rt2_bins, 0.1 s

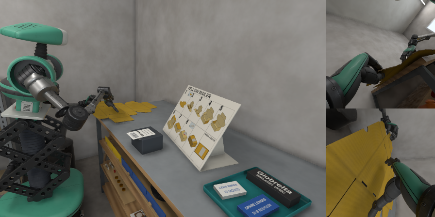R 484 30 808, 56 11 -82, -21 98 -1, 96, tips 15 -36 106, 21 129 107, 4 131 108, -13 131 105, -30 124 85. L 384 337 788, 65 -73 -21, -14 15 -98, 0, tips 15 -41 124, 19 -53 125, 5 -54 125, -13 -53 122, -28 -50 109. Base. Camera 309 -1291 1224, 37 88 -29, 93 -38 4

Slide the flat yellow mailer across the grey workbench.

0 128 128 128 128 128 128 0 128 128 128 128 128 128 128 128 128 128 128 128 128 128 128 128 128 128 128 128 128 255 128 140 133 127 121 131 128 126 130 128 127 129 128 128 128 128 128 128
